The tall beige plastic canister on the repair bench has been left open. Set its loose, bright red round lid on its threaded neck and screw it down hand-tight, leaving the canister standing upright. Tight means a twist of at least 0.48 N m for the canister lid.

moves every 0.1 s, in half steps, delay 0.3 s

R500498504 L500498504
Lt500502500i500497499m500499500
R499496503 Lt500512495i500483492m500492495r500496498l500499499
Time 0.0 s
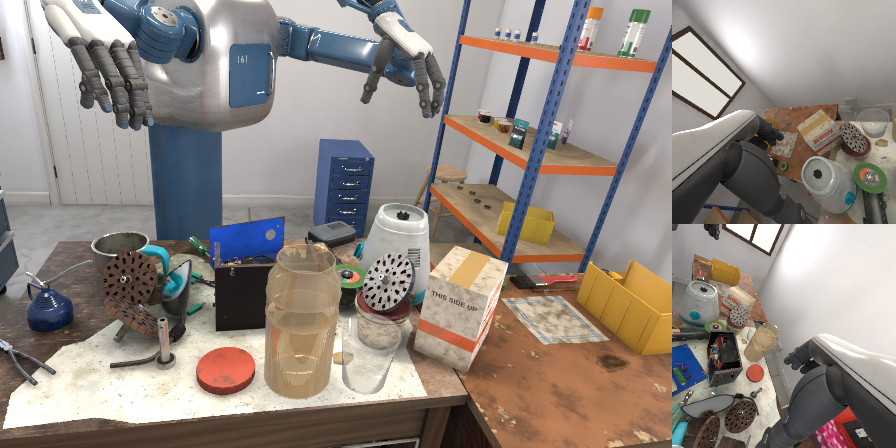C525 R403550456500600500584500446136t521485675i530648677m506649678r482650673l460647646e286474533 L538546517499600500417499555136t521515675i530352677m506351678r482350673l460353646e558534628

R499496503 Lt499522488i500473482m500482488r500487492l499492495
Lt502529482i500470475m500474481r500478484l499484489
Lt500525480m500476480r500467475l497474478
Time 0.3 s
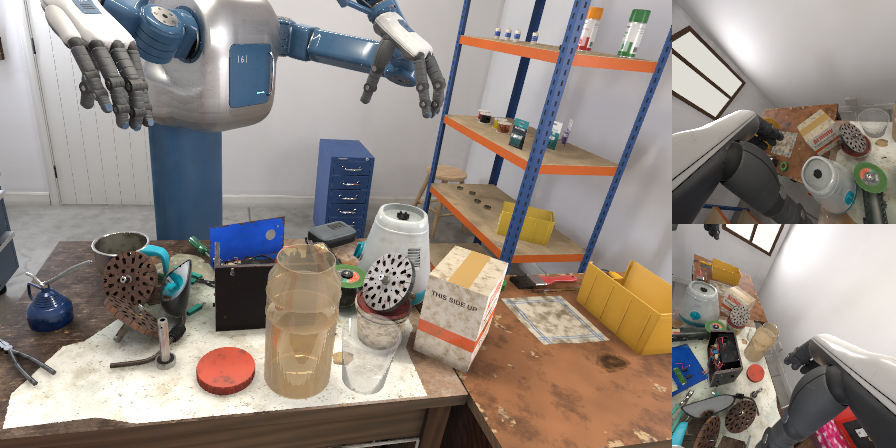C525 R403550456500600500584500446136t521485675i530648677m506649678r482650673l460647646e286474533 L538546518499600500417499555136t521517675i530350676m506350678r482350673l460353646e558534628

Lt499515486m500487487r500479482l496475476
Lt499507492i500495494m500492491r500492490l497483482
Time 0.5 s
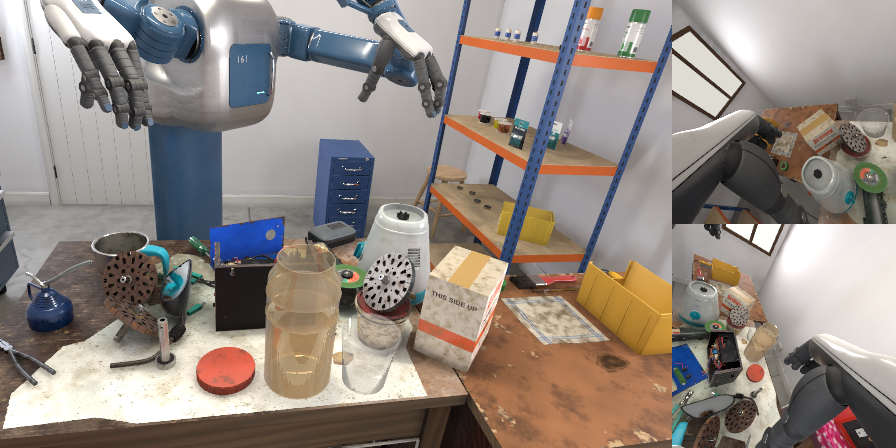C525 R403550456500600500584500446136t521485675i530648677m506649678r482650673l460647646e286474533 L538546518499600500417499555136t521532667i530332667m506338670r482342668l460350644e558534628

Lt500502496m500494494r500497494
L499498503t500500499i500501500m500497498r500500499l500498498
